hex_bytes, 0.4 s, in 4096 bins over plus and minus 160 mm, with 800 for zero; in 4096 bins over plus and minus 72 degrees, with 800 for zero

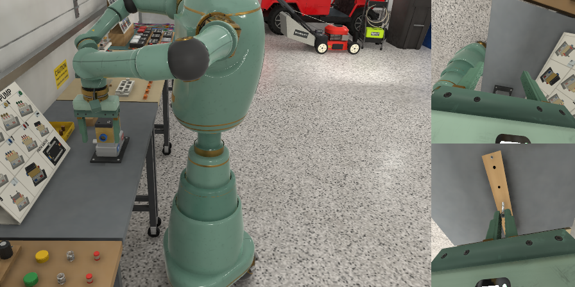R -516 607 1505, 0 100 0, -100 0 -4, 9. L -301 497 901, 0 100 0, -100 0 -4, 77. Base. Camera 1567, 2 49 87, 100 -4 0

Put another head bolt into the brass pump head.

7F38066D1800800800FFF8008008008008008004D1800800800
